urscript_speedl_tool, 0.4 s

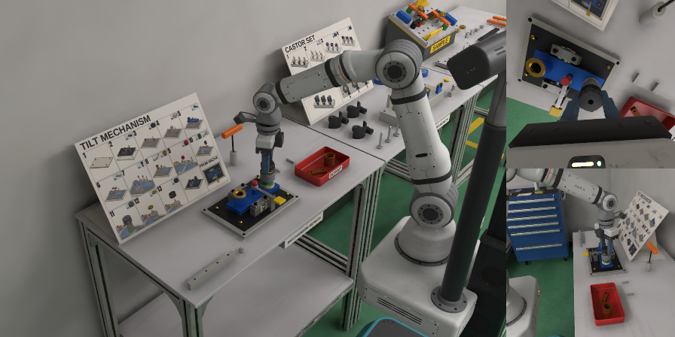R 41 968 1416, 0 100 0, 23 0 97, 38. Camera 1081, 0 57 82, 100 0 0

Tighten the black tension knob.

speedl(in_tool([0.000, 0.000, -0.001, 0.00, 0.00, -0.04]), a=5)
rq_move(134)
